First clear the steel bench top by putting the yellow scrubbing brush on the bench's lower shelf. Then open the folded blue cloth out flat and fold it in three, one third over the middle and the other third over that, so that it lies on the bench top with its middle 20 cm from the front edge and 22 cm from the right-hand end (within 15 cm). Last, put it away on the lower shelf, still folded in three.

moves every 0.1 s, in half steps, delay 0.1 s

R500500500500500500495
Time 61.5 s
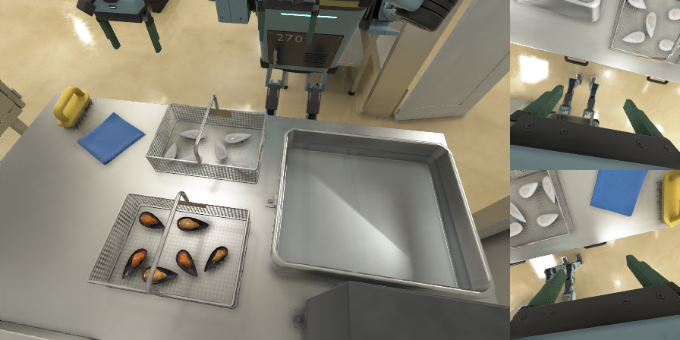C558 R422597411500600499401500516110e411558486 L522592406500600501401500516110e594562392

R475508501494500501500 L522512486502492500500e531494497
R438520500485498503495 L555530463506478501500e577484495
R416528499479496501500 L579540448508468500500e602494492
R408528500477496503495 L584542445510466500500e603514490
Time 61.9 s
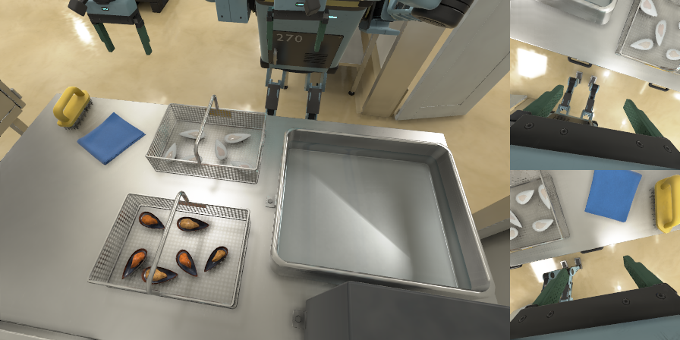C558 R413600411499600492401500515100e409564489 L530596401500600503400500505110e601561392

R406528499477498503500 L587544452510468500500
R406526499476498505495 L591542459508468500500
R408526500476498505500 L591540469508466502500
R408526498476498505495 L586534481508464502500
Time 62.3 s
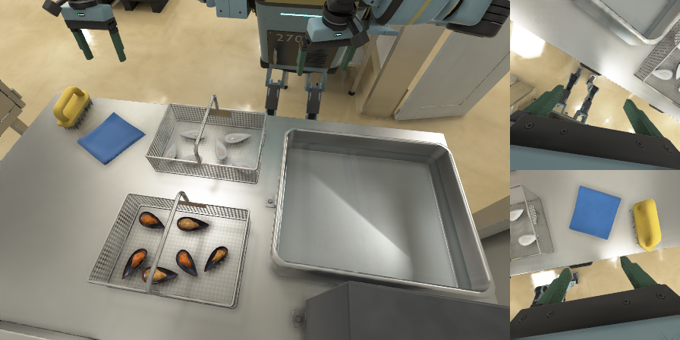C558 R393606411498597475401501513090e403586493 L549605392498600509402500481110e623566390

R406528499479498503500 L586532491508464502500e596524522
R405528501479498503495 L587530497507464504500
R405528503478498505500 L590528502507462504500
R405526503478498505495 L593526507507462504500
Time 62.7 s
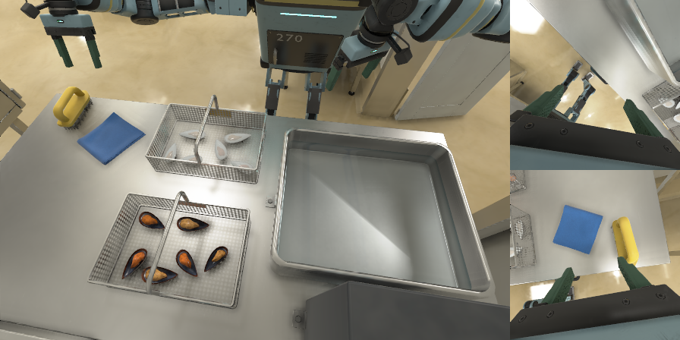C558 R374612411497591459401502510080e403608489 L567612390492599514411499455110e644572394

R405526503478498505500 L593526513507464504500
R405526501476498505500 L595526517507464504500
R428518502483500504500 L596526520505464503500e593530578
R465506502 L599524522504466501500e587528587
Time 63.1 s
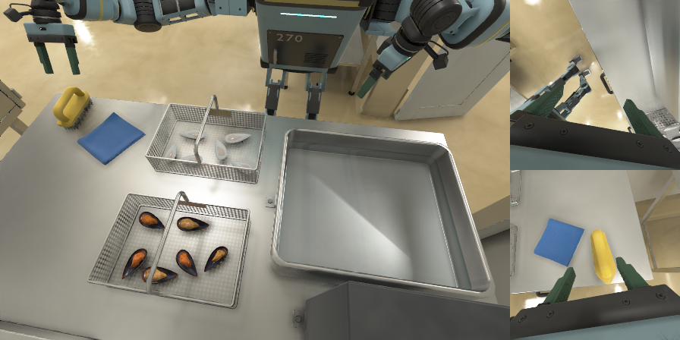C558 R353618412496583444400501508075e404613487 L590618393484598515429499429110e670582411

L601526527504470501500e581532596
R500498500 L602526531502476500500
R500500500 L601524533500478498500
L601524535500478498500
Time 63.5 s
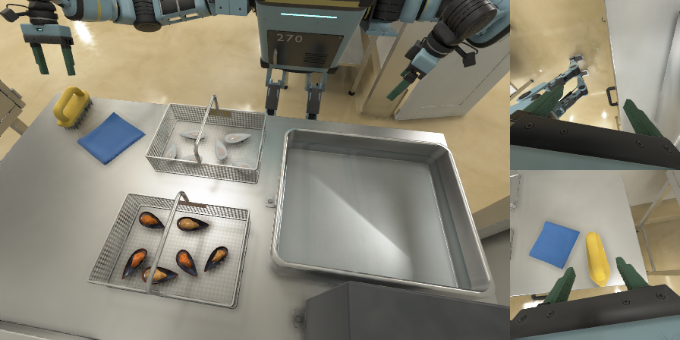C558 R352618412495582443400500508075e404613487 L609623399480597513443499418110e683587427

L600524539500478498500
L599524541500478498500
L600524539500478498500
Re500500500 L598524539500480498500e508536617
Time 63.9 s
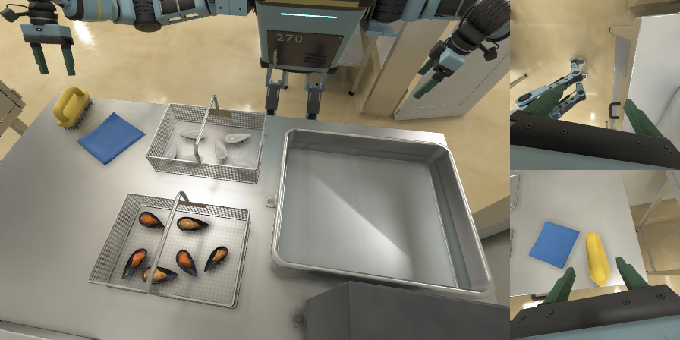C558 R352618412495582443400500508075e404613487 L633629408479597509459500409110e693597460

L573518529500484498500e501532584
L532508513e499514533
hold
hold
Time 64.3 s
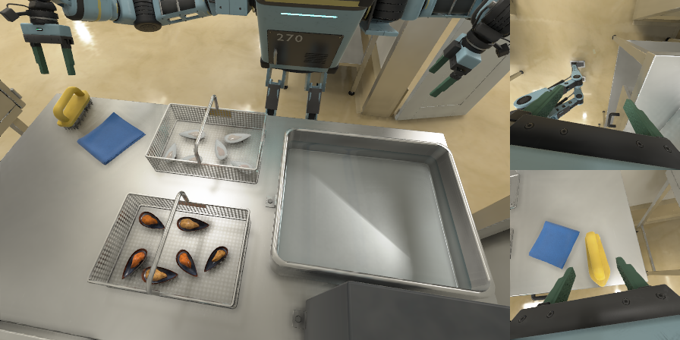C558 R352618412495582443400500508075e404613487 L643631412479597508466500406110e694601470

R500500500498500500500
L502500500
R501504496
R498522483
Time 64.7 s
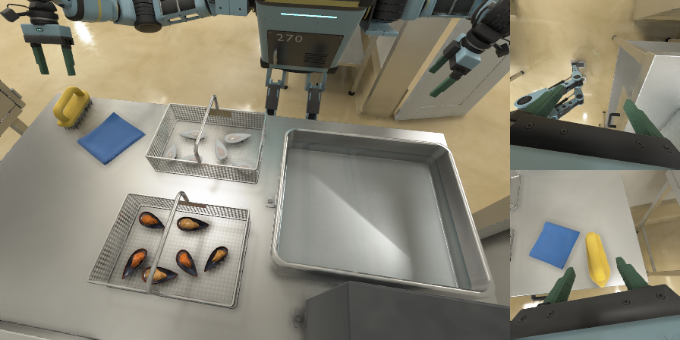C558 R352618412495582443400500508075e404614487 L643631412479598508466500406110e694601470

R498540473
R497548467
R497546467
R497546467
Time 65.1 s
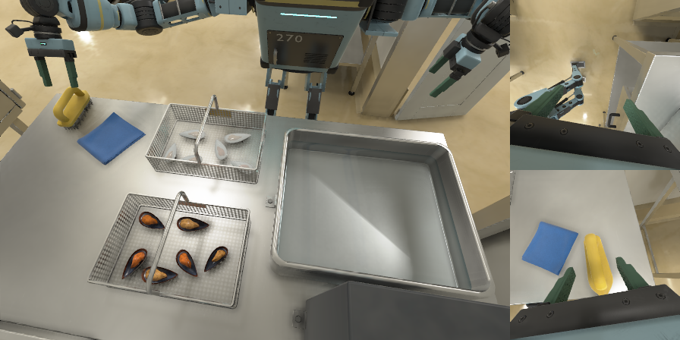C558 R352627405495582443400500508075e404616485 L643631412479598508466500406110e694601470

R497548467
R497548467
R496542470
R498526481
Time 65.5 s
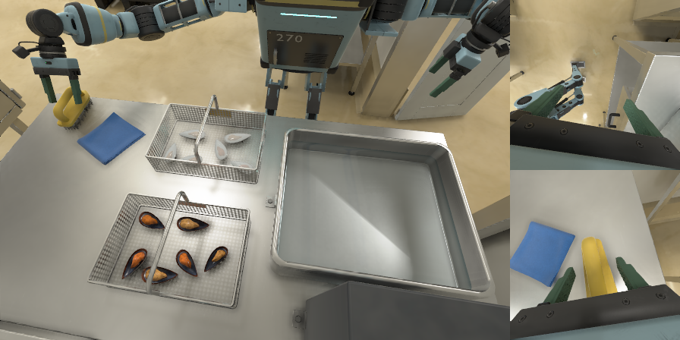C558 R351636399496582443400500508075e405618481 L643631412479598508466500406110e694601470

hold
hold
R502498502500500500460
R500500500500500500460
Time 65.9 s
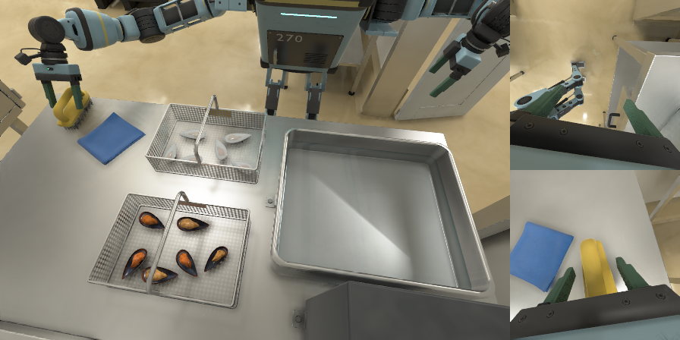C558 R351638397495582443400500509074e406619480 L643631412479598508466500406110e694601470

R500500500500500500460
R500500500500500500460
R500500500500500500460
R500500500500500500469
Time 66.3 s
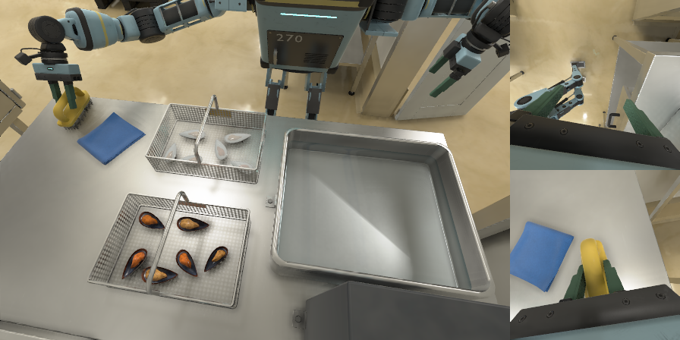C558 R351638397495582443400500509026e406619480 L643631412479598508466500406110e694601470

hold
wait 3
R500462502
R503428505
R512428519498504502500e495484513
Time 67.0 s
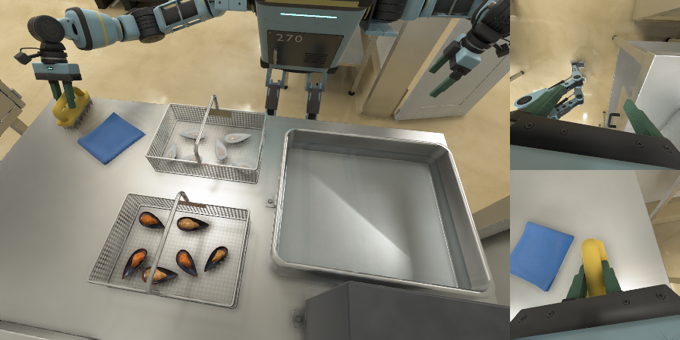C558 R351636397496582443400500508025e405618479 L643631412479598508466500406110e694601470

R521454533493508503500e503520533
R525470543491510502500e510540539
R530482550491512502500e516556537
R534490557489514504500
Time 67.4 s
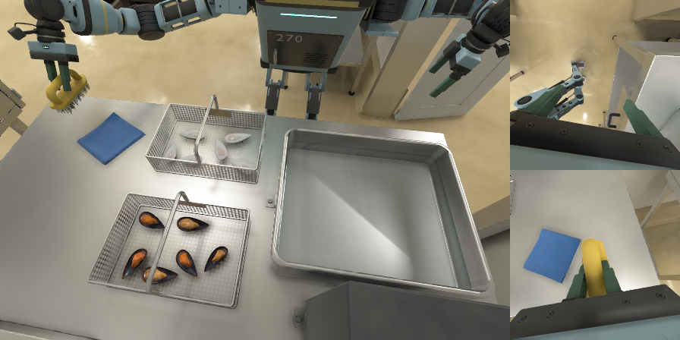C558 R355624403491579440401499513025e406620484 L643631412479598508466500406110e694601470

R536496566489516504500e532574540
R542496577487518503500e542578542
R548498587485522505500
R553504592483524504500
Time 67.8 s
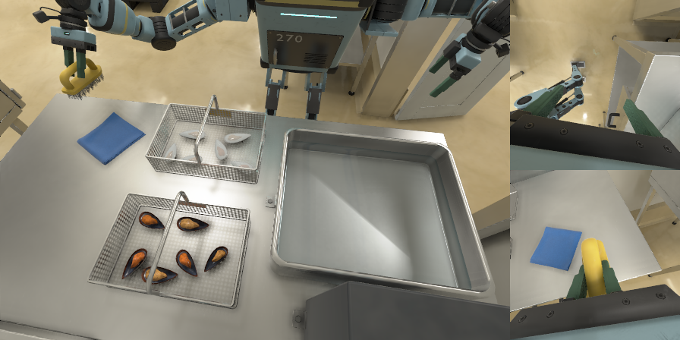C558 R364622420480572434404498527025e415641495 L643631412479598508466500406110e694601470

R555510590483524504500e570582545 L500500500
R554522586480526506500e582584543
R554536578482526506500
R555560566494514501500e591564549
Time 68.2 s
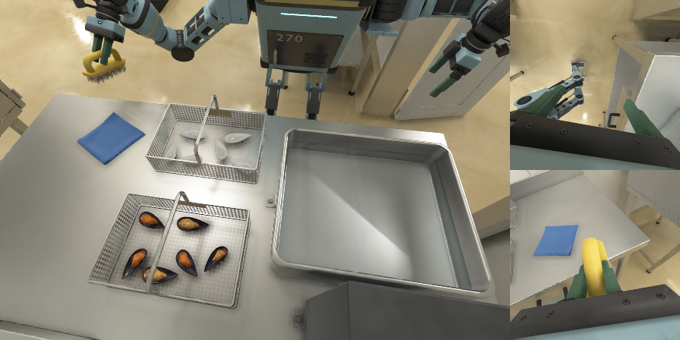C558 R375626438464561430411499545025e433659503 L643631412479598508466500406110e694601470

R556578552509498496500e579534567
R551596536518488492500e568522561
R545604520521486490500e559518540
R538608504521486488500e552516526
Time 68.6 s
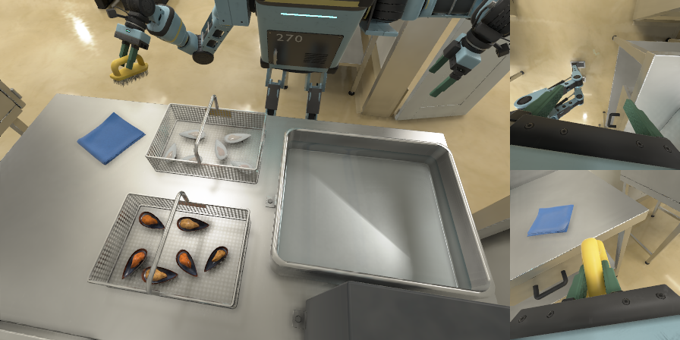C558 R385641448465566433411498545025e445664513 L643631412479598508466500406110e694601470

R531608497521486490500e545512520
R530610494520486492500e541512518
R530610494518486492500e536510512
R530608494518486492500e531508509
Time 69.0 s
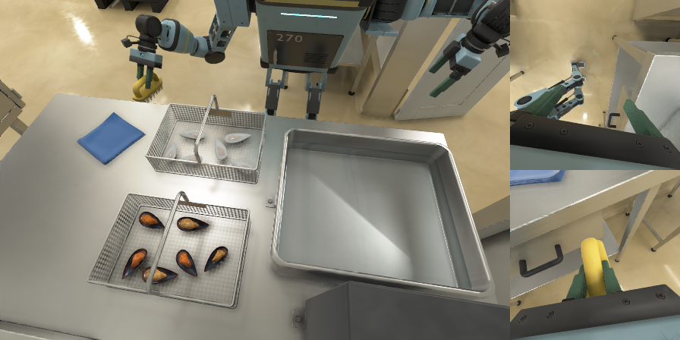C558 R393664447477577441406499535025e455667518 L643631412479598508466500406110e694601470

R528600494518486492500e523504507
R519562496512492494500
R506520499
hold
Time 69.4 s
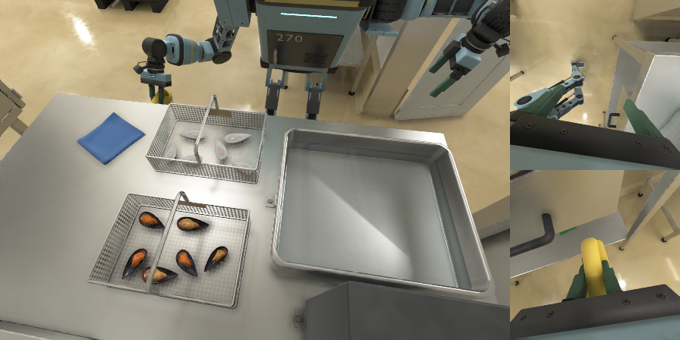C558 R398684446486585449404500527025e461668519 L643631412479598508466500406110e694600470

hold
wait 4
R500500500 L500502500
R500510500e490500516 L500510500e501494506
R500522502502500500500e486502527 L500522500e500494508
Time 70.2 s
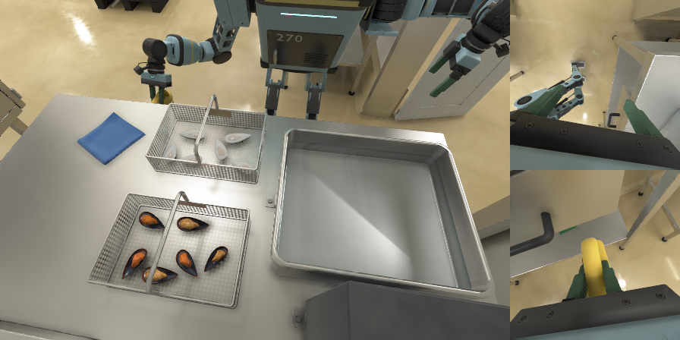C558 R398684446486585449404500527025e460668521 L643631412479598508466500406110e694600471

R501532504e486510527 L500534500e498502508
R500538502e488516526 L500540498500500500500e498508510
R502548500e490520524 L502550500e496512509
R500552500e493522521 L500552500e495512511
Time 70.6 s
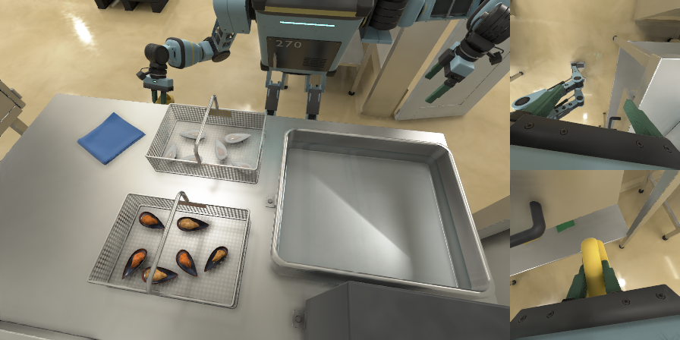C558 R398691447486585450404500527025e458670525 L643638412479597508466501406110e693600472

R500548500e495524515 L500548500e496516509
R500542500e493524513 L500542500e497518505
R500538500e493524511 L500540500e497520505
R500538500e493524511 L500538500e495520503
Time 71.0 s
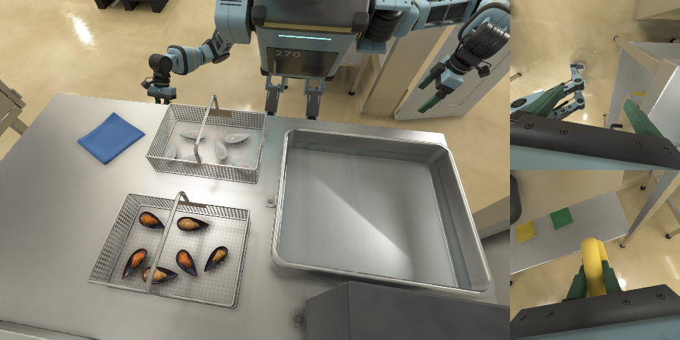C558 R398703446486585450404500527025e456677529 L643650412479597508466501406110e692605474

R500540500e494524509 L500540500e495520503
R500542500e494524509 L500542500e495518505
R502540500e494526509 L500540500e495518505
R502542500e494526509 L500544500e493520503
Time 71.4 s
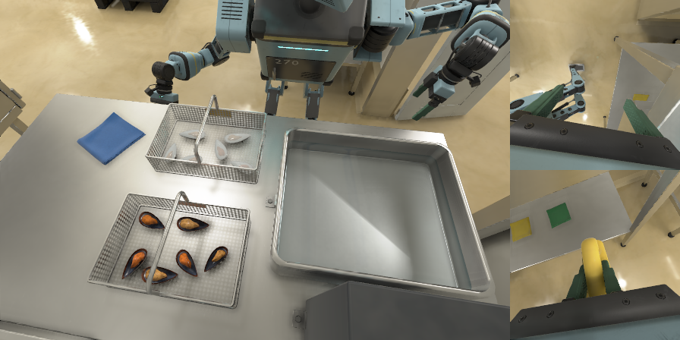C558 R398710446486585450404500527025e456681531 L643657412479597508466501406110e691608475

R500544500e494526507 L500546500e493520503
R500542500e494526507 L500542500e493518503
R500540500e494526507 L500540500e493520503
R500540500e494526507 L500542500e491520504
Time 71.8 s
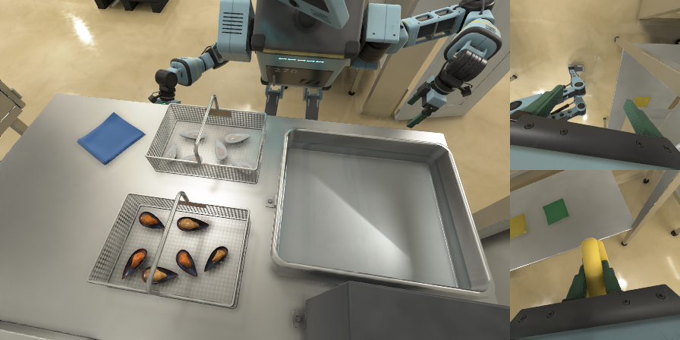C558 R398721446486585450404500527025e454688533 L643668412479597508466501406110e689613476

R500544500e494526507 L500544500e491520504
R500542500e494524507 L500542500e489518504
R500540500e492522506 L500540500e489516504
R500536500e492518508 L502538500e487516505
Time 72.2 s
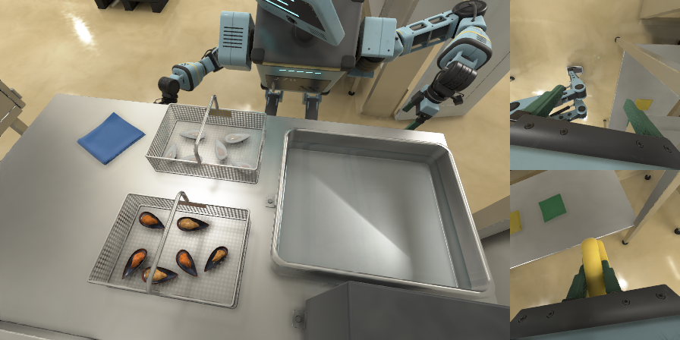C558 R398730446486585450404500527025e453693535 L643677412479597508466501406110e687617477

R500528500e490516510 L502530500e484516507
R500516500498500500500e490506510 L500518500e486508507
R500506500e492496508 L500508500498500500500e490496506
Re495492503 L500502502
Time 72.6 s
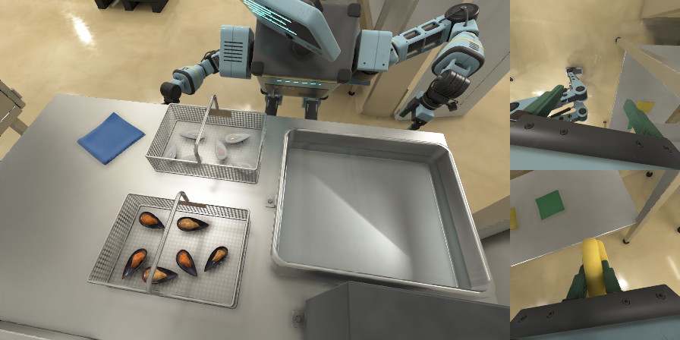C558 R398735446486585449404500527025e452695536 L643682412479597508466500406110e685619478

hold
hold
hold
R525526473498490500500
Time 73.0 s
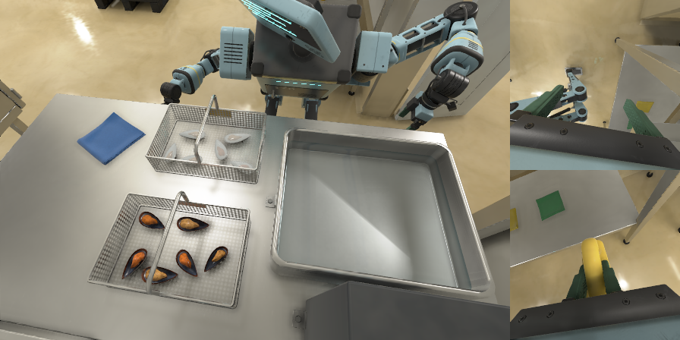C558 R398735446486585449404500527025e451694537 L643682412479598507466500406110e684618479

R550550444496478499500
R561560430496474499500
R561560432496474501500
R561558432496474501500
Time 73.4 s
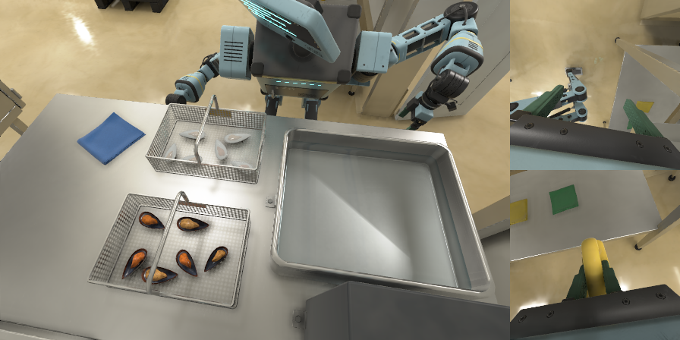C558 R408745434494584446401501512025e450698533 L643682412479598507466500406110e684618479

R559556429496474499500
R556552424496474499500e487536450
R554550424496474501500
R553546420496480499500
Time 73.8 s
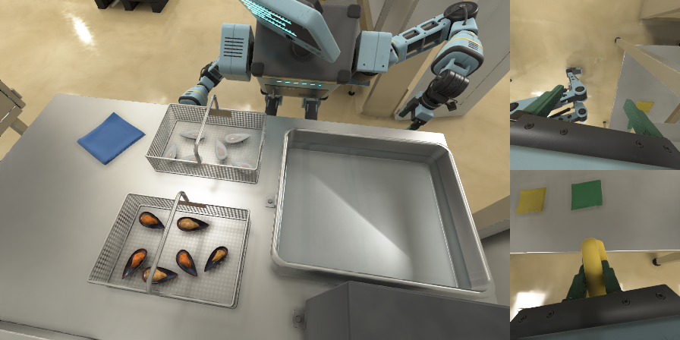C558 R420757419505582443400500493025e447705523 L643682412479598507466500406110e684618479

R551542419498484500500
R548538414500486500500
R545536412502488500500
R543534411502488500500e505538413
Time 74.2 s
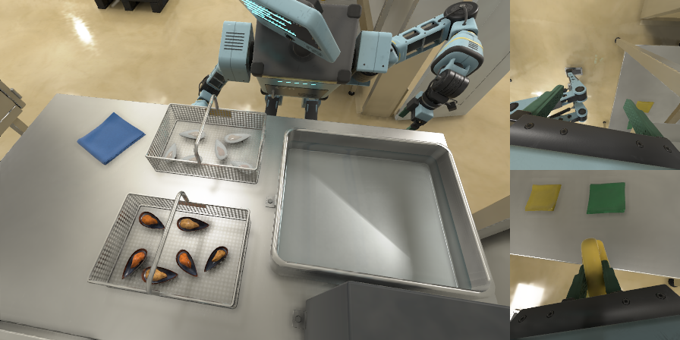C558 R431766401511581443402500480025e445713509 L643682412479598507466500406110e684618479

R543532411500488500500
R541534411500488500500
R536536412500488500500
R526536432
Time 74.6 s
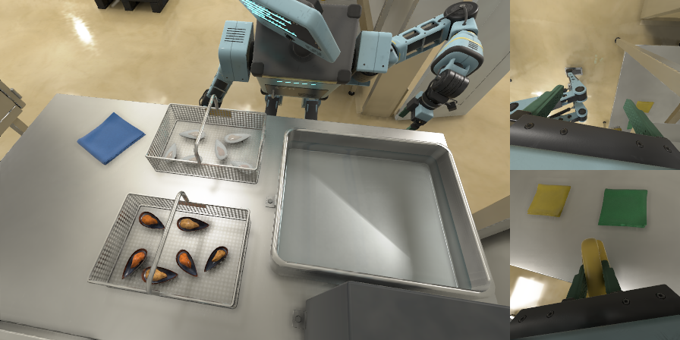C558 R440775379517582445404500470025e447721485 L643682412479598507466500406110e684618479

R516534456500496500500
R506536473
R501538480
R498540483
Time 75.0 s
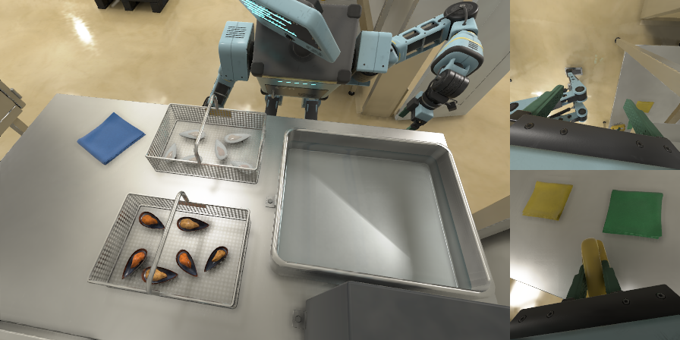C558 R442783371518582445405500469025e449722475 L643682412479598507466500406110e684618479

R499538487
R497524493
hold
hold
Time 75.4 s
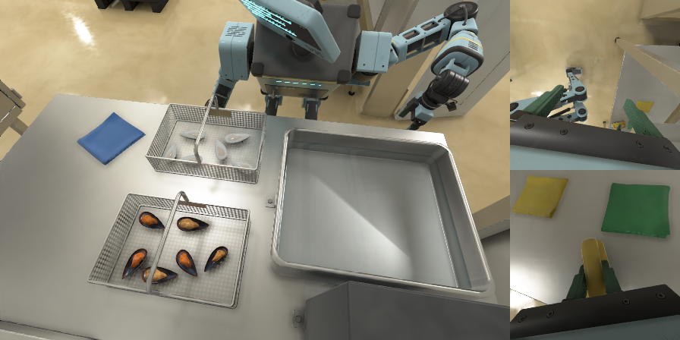C558 R442788369518582445405500469025e450723472 L643682412479598507466500406110e684618479

hold
hold
R500500500500500500534
hold
hold
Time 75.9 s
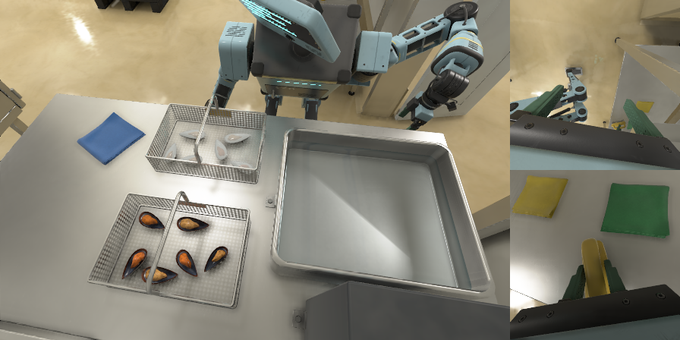C558 R442788369518582445405500469048e450723472 L643682412479598507466500406110e684618479

hold
R499494504
R492462525
R483430549e479490565
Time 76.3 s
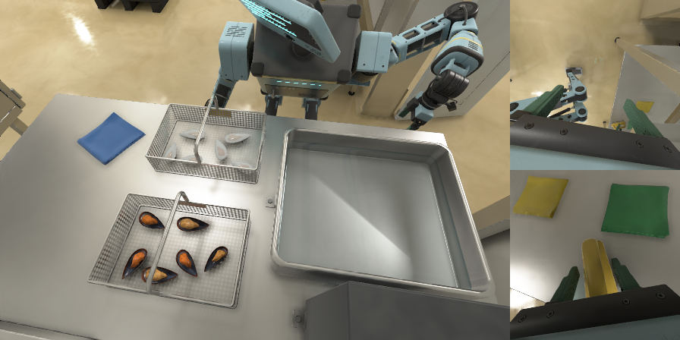C558 R441785371518582445405500469059e449722475 L643682412479598507466500406110e684618479

R472422568500506500500
R464432578500510500500
R456450586500520500500
R449464591500528500500
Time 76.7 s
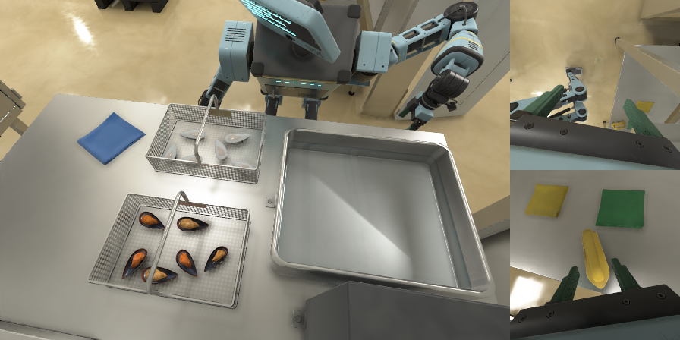C558 R435772385514582444403500474059e445720489 L643682412479598507466500406110e684618479

R446470594498530498500
R444468594498530500500e524478585
R447460589498532500500
R452448584500530500500
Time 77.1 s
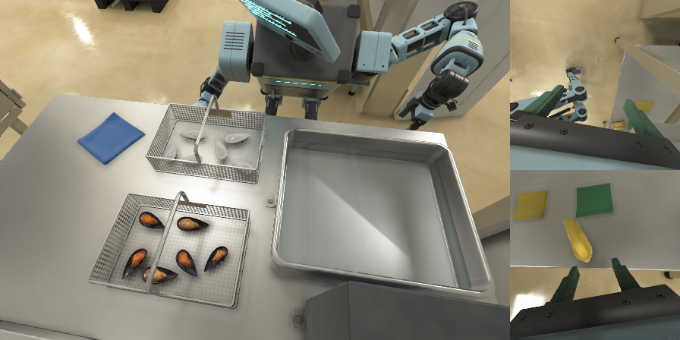C558 R424765405502581442400500496059e447715508 L643682412479598507466500406110e684618479

R458434577506516501500
R466422570514500501500
R474412560518488500500e451442534
R480408551520482501500
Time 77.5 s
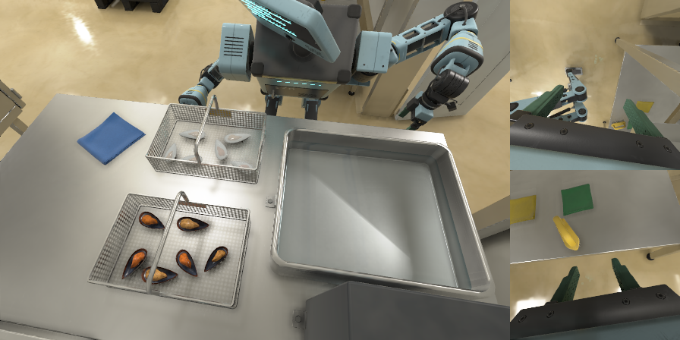C558 R416749421497585447400499505059e447706522 L643682412479598507466500406110e684618479

R486404544520482501500
R489400541520482501500
R489398539520482501500
R488396536520480501500
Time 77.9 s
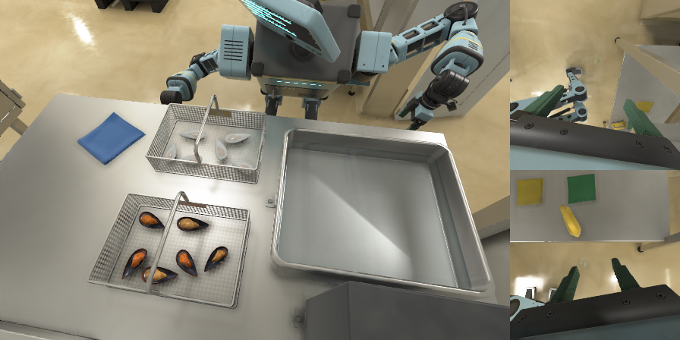C558 R413728431502591459400499492059e436693526 L643682412479598507466500406110e684618479

R488396536518480500500
R490404535516482500500
R493440521513490499500
R497478505506496499500
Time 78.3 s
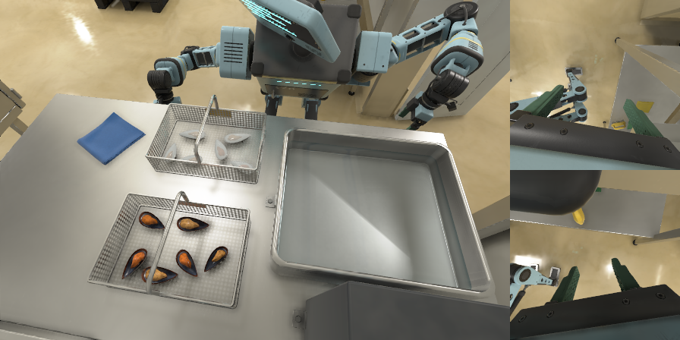C558 R410707438506596471402500479059e426682525 L643682412479598507466500406110e684618479

hold
hold
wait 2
R500502500
hold
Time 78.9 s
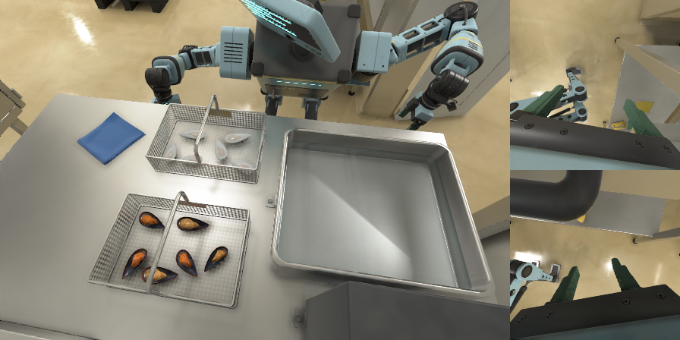C558 R410706439506596473402500479059e424681524 L643682412479598507466500406110e684618479

hold
hold
R500498500 L500496500
R500488500e502496498 L500488500e498478500
R500474500498500500500e502482500 L500474500e498460500
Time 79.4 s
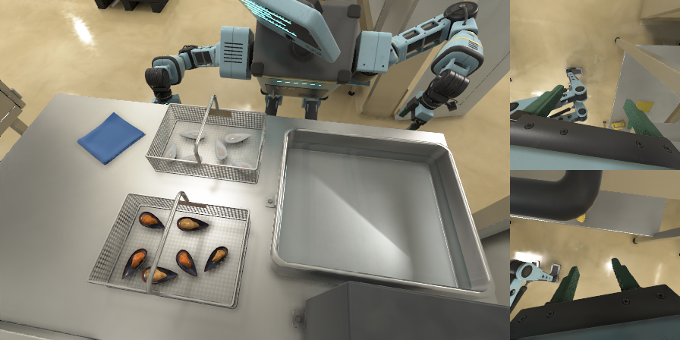C558 R410706439506596473402500479059e425681524 L643681412479597507466500406110e684617479

R500462500e500466502 L502462500e500450500
R500454502e496458501 L500454500e502450500
R500448500e492456498 L500450500e502450500
R500452500e494460499 L500452500e502454500
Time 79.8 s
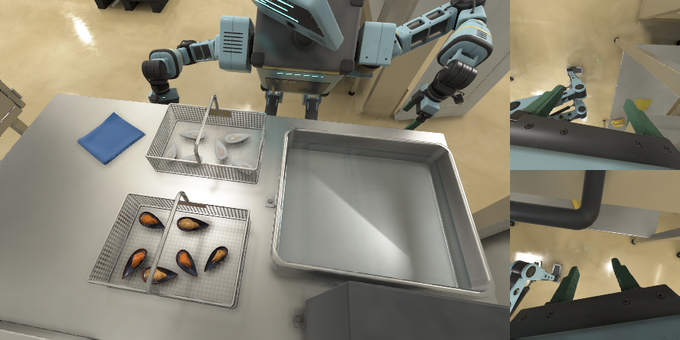C558 R410696439506596472402500479059e424672524 L643672412479598507466500406110e684606479

R500460500e496462499 L500458500e504460501
R500462500e498464500 L500462500e504462499
R500460498e496462499 L500460500e504460499
R500458498e496460499 L500458500e504460499
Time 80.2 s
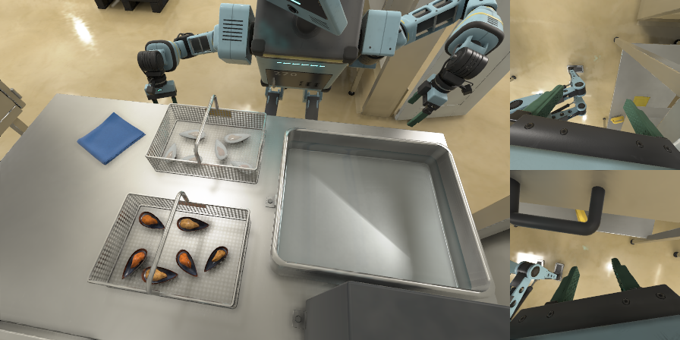C558 R410688439506596472402500479059e423666524 L643664412479598507466500406110e685600478

R500460500e498460502 L498458500e504460499
R500460500e498462502 L500460498498500500500e502460498
R500460500e498464500 L500460498e502460500
R500458500e498464500 L500460500e502460498
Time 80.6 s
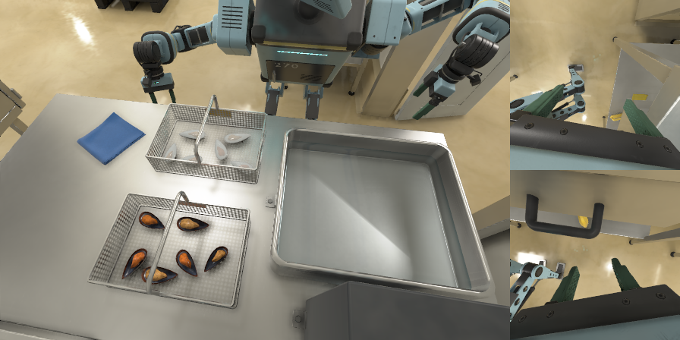C558 R410678439506596472402500479059e422656523 L643653412479598507466499406110e686589478

R500456500e498462500 L500456500e502460498
R500458500e496462499 L500458500e503460497
R500460500e497464497 L500460500e503460497
R500466500e500464500 L500464500502500500500e503460495
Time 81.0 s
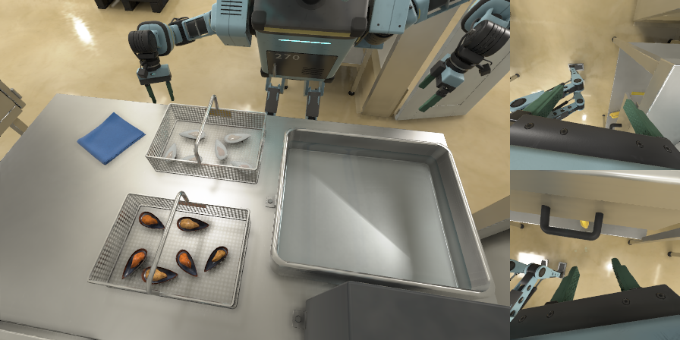C558 R410669439506596472402500479059e421648523 L643644412479598507466499406110e686580478

R500474500e502470500 L500474500e503464495
R500488500502500500500 Le501478496
hold
hold
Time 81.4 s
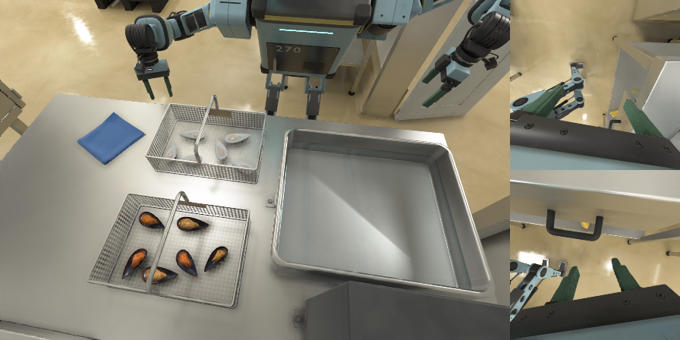C558 R410666439506596473402500479059e422644523 L643641412479597508466500406110e687575477

hold
R500498500
R500498500 L500498500
R501470496492496498500e495486505
R502428490483490494500e487476501
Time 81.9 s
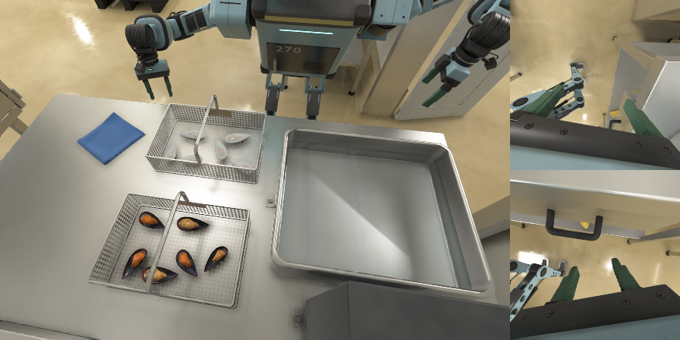C558 R410665439506596473402500478059e421644523 L643641412479598508466500406110e686575477

R504402484477484493500e484482490
R502398480475484492500
R497404467475484492500
R492412453475484492497
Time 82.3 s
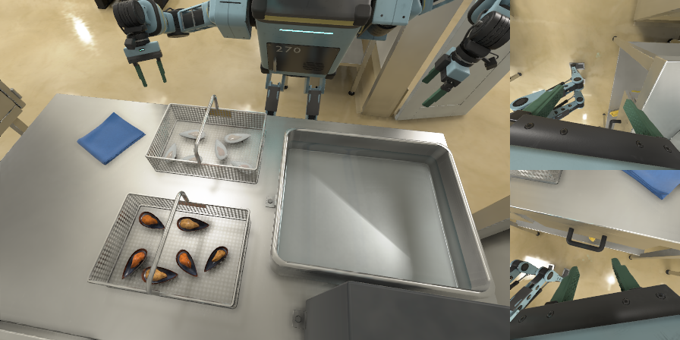C558 R411645435515590458405501468059e418640521 L643641412479598507466500406110e686575477

R490432446486482497500
R487454450503480507500
R484472451515478514500
R482480451521478517495
